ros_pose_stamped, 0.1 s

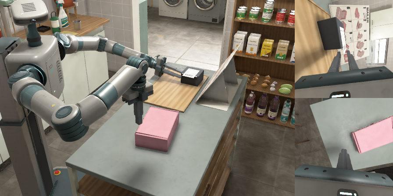R 571 -291 217, 0 0 -100, 71 71 0, 0. L 774 406 87, 90 -40 -19, 17 -8 98, 26. Base. Camera 682 -1358 992, -6 85 -52, 100 6 -1
right_pose: {position: {x: 0.5714, y: -0.2913, z: 0.2168}, orientation: {x: 0.383, y: 0.924, z: -0.001, w: 0.000}}
right_gripper: {position: 0.0000}
left_pose: {position: {x: 0.7740, y: 0.4060, z: 0.0872}, orientation: {x: 0.645, y: 0.421, z: 0.349, w: 0.534}}
left_gripper: {position: 0.0261}
base: {forward: 0.0000, left: 0.0000, turn_left: 0.000}

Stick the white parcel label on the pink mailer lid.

right_pose: {position: {x: 0.5712, y: -0.2914, z: 0.2169}, orientation: {x: 0.383, y: 0.924, z: -0.001, w: 0.000}}
left_pose: {position: {x: 0.8039, y: 0.3923, z: 0.0880}, orientation: {x: 0.645, y: 0.422, z: 0.349, w: 0.533}}
